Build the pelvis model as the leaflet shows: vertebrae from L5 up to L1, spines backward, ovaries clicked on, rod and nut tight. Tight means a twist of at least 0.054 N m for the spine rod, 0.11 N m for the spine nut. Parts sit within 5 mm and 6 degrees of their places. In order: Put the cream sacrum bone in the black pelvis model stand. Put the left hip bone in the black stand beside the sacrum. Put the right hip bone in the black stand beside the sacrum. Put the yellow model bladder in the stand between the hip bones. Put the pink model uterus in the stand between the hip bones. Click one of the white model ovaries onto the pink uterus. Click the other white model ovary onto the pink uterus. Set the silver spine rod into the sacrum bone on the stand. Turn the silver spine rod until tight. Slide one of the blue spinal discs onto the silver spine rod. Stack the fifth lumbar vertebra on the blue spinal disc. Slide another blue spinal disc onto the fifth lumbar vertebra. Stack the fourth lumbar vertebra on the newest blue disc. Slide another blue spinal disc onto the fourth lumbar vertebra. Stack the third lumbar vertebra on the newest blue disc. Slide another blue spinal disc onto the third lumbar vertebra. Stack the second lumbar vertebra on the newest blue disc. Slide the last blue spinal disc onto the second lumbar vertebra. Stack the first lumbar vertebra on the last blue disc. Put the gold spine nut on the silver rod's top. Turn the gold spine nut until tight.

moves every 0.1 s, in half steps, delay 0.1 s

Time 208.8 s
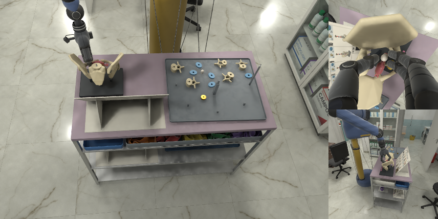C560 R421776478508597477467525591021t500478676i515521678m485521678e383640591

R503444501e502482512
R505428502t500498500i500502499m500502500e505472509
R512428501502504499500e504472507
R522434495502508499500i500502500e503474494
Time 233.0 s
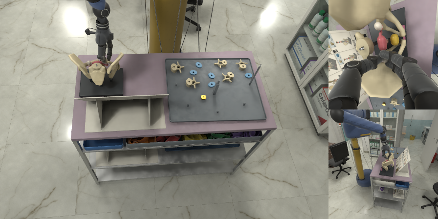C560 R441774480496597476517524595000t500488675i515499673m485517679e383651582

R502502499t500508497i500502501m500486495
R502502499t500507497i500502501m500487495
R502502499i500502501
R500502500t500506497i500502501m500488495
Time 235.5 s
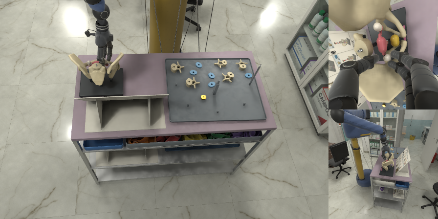C560 R441776480496597476517524595025t500478676i515527679m485523678e383652581

R509498500495500503500i500495500
R511498499494500501500e501516511
R511498499496500500500
R509500500496500502500
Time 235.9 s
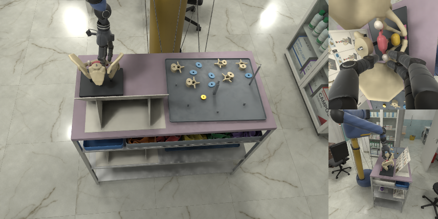C560 R442776480495596473517527595021t500478676i515522678m485521678e383653582

hold
hold
hold
Rt500504500i500494500m500495500
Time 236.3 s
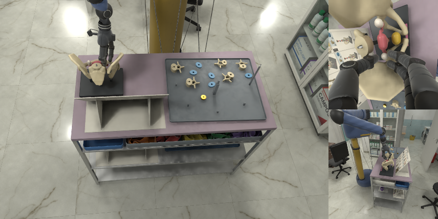C560 R443776480495596472517529594021t500478676i515521678m485521678e383654583

hold
Rt500504500i500494500m500495500
Rt500505500i500494500m500495500
Rt500499500i500499499m500495500
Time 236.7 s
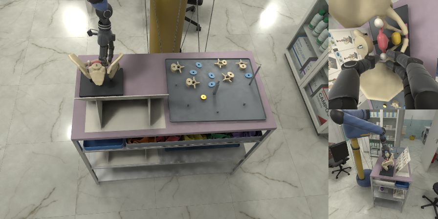C560 R443776480495596472517529594013t500481677i515516679m485516678e383654583

Rt500499500m500495500
R503498501m500495500
Rm500495500
Rt500502499i500499499m500499499
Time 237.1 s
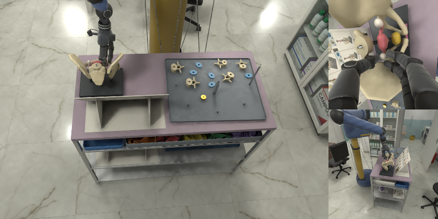C560 R443776480495596472517529594011t500480677i515516678m485510678e383654583

Rt500505498i500496499m500499499
Rt500506498m500499499
Rt500508497i500493498m500496498
R503502501t500511496i500489496m500493497
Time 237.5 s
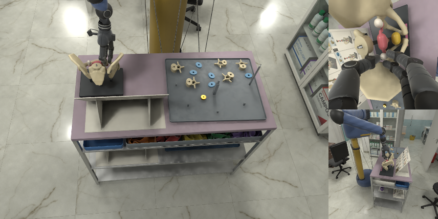C560 R443776480495596472517529594008t500482676i515516678m485508677e383653583

R502506499t500511496i500488496m500493497
R502506499i500487495
R502502499
R502496499
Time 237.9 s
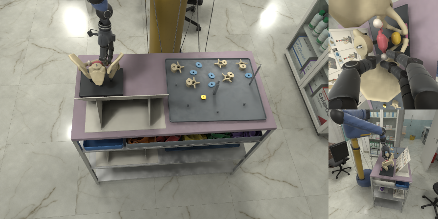C560 R443777480495596472517529594002t500485675i515516678m485501674e383654582

R502490499
R502488499i500486495
R504488500
hold
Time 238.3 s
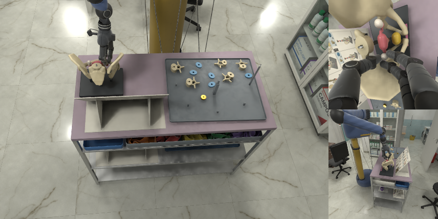C560 R442775480495596472517529594002t500485675i515516678m485501674e383652583

hold
hold
R502498499
R502496499
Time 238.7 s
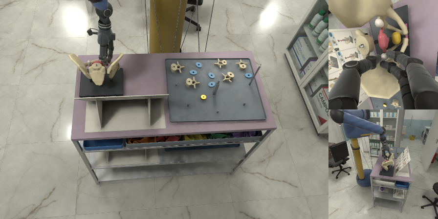C560 R443775480495596472517529594002t500485675i515516678m485501674e383652582

R503492501e500508504
R503492501
R503492501
Ri500485494m500499500
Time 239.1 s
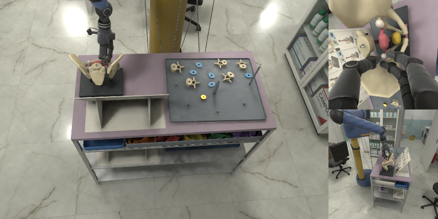C560 R443774480495596472517529594002t500485675i515516678m485501674e383653583

hold
hold
R504498500t500507497i500487495m500501500
R507498501t500506498i500488496m500502501
Rt500505499
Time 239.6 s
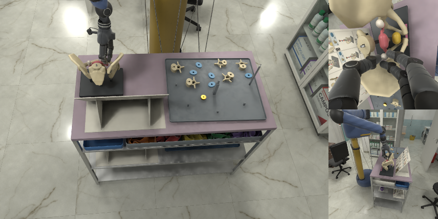C560 R443774480495596472517529594002t500485675i515516678m485501674e383653583

R507498501499500503500i500489496m500502501
R509498500t500505498i500488495
R509498500i500489496
R507500501501500502500
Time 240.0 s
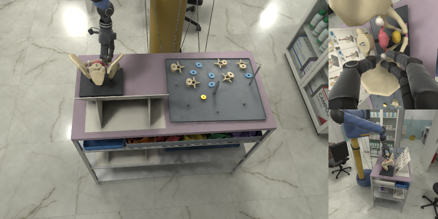C560 R444774480494596471517529594004t500483676i515516678m485503675e383652582

Ri500490496m500501500
R503502501
R503504501t500505498
R503504501
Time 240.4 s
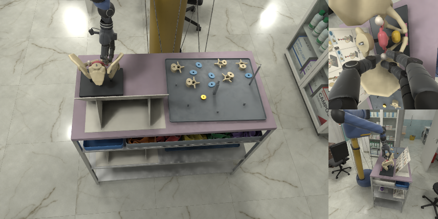C560 R444775480493596472516529594004t500483676i515515678m485504675e383652580

R502502499
R500500500
hold
hold
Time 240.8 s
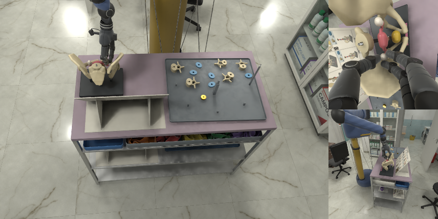C560 R444775480493596472516529594004t500483676i515515678m485504675e383652581

hold
R503498501
R503496501
R503494501
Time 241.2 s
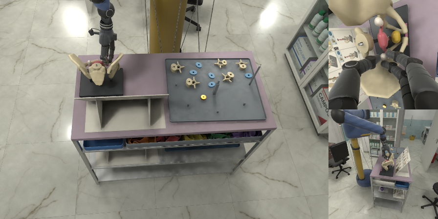C560 R444775480493596472516529594004t500483676i515515678m485504675e383652581

R504492500
R504492500
hold
R504494498
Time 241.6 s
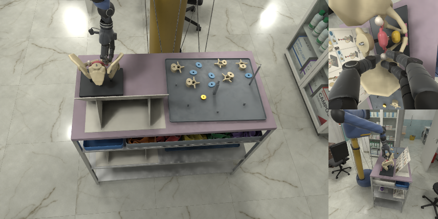C560 R444774480493596472516529594004t500483676i515515678m485504675e383652581

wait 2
R503498501
hold
R504498503
R504500503
hold
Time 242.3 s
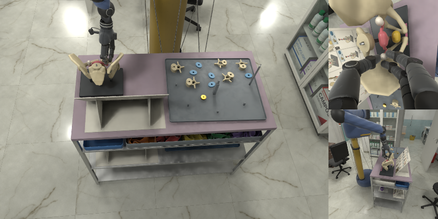C560 R444774480493596472516529594004t500483676i515515678m485504675e383652581

R504500500
R504502500
R502504499e497510499
Re501512502
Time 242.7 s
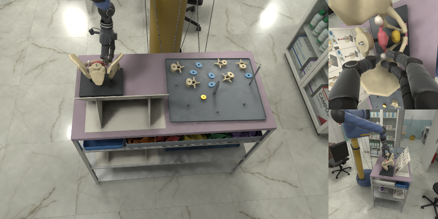C560 R444775480493596472516529594004t500483676i515515678m485504675e383652580

R501502502
hold
hold
hold
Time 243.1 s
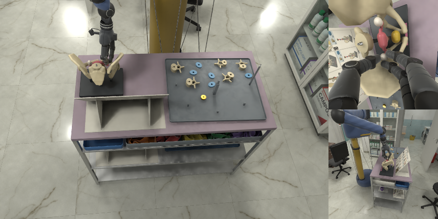C560 R444775480493596472516529594004t500483676i515515678m485504675e383653581

R503498501
R503496501
R503496501
R503494501
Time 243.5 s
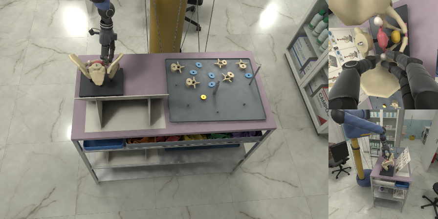C560 R444775480493596472516529594004t500483676i515515678m485504675e383653581

R502492499
R502492499
hold
hold
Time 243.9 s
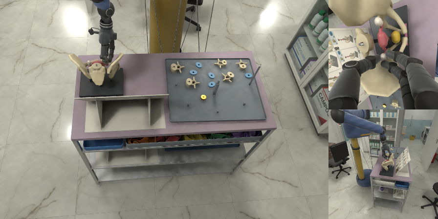C560 R444774480493596472516529594004t500483676i515515678m485504675e383652581

hold
R504498500
R505498502501500502500
hold
R505500502
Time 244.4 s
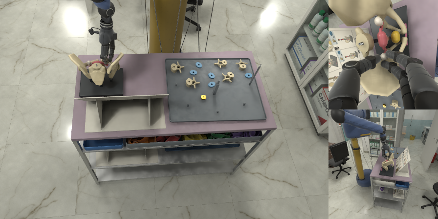C560 R444774480492596472516529594004t500483676i515515678m485504675e383652580

R504502503
R503502501
R501502502
hold
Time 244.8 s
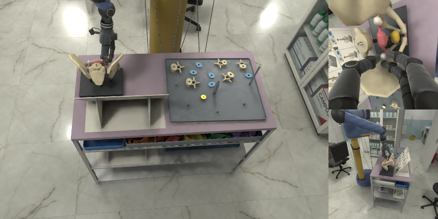C560 R444775481492596472516529594004t500483676i515515678m485504675e383652580

R503500501
hold
hold
hold
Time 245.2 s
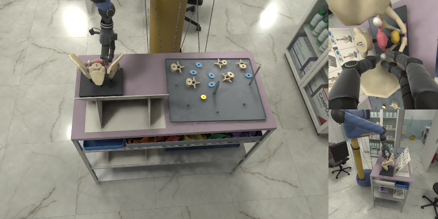C560 R444775481492596472516529594004t500483676i515515678m485504675e383652580

hold
R503496501
R503494501
R502492499
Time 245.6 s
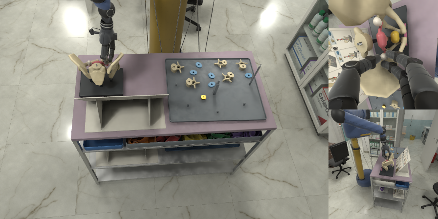C560 R444775481492596472516529594004t500483676i515515678m485504675e383652580

R502492499
R502492499
hold
hold
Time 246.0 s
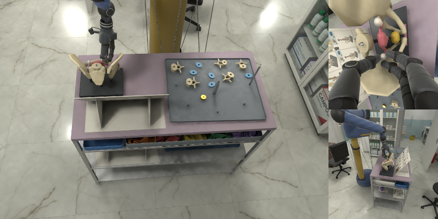C560 R444774480492596472516529594004t500483676i515515678m485504675e383651580

hold
R504498500
R506498499501502502500
R504500500
Re500510500
R503502501
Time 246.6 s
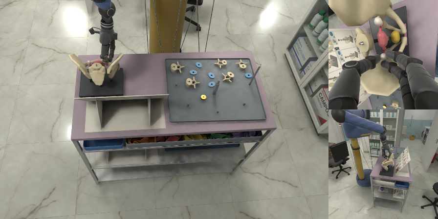C560 R444774480492596473517528594004t500483676i515515678m485504675e383652579

R503502501
R500502500
hold
hold
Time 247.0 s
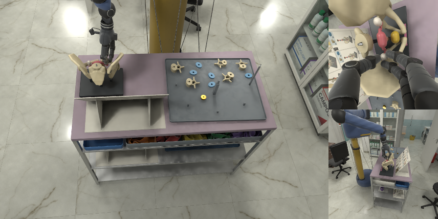C560 R444775480492596473517528594004t500483676i515515678m485504675e383652579

hold
R500506500t500510497i500487495m500497499
R500514500t500516494i500482493m500493497
R501514502t500517493i500482492m500493497
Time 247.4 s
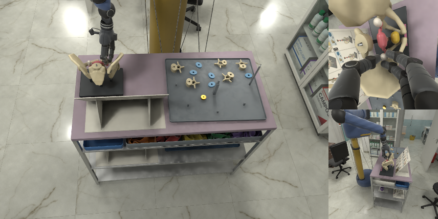C560 R444775480492596473517529594002t500483676i515514677m485501674e383652579

R501514502m500497499
R504506498i500483493m500501501
R504498498t500516493
R505492497
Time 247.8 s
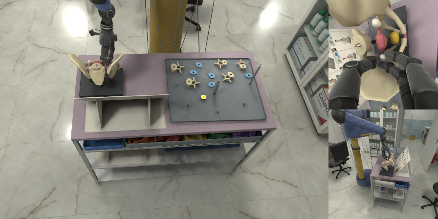C560 R444776481492596473517529594000t500485676i515512676m485496672e383652579

R505488497e499506503
R505488497
Ri500481492
hold
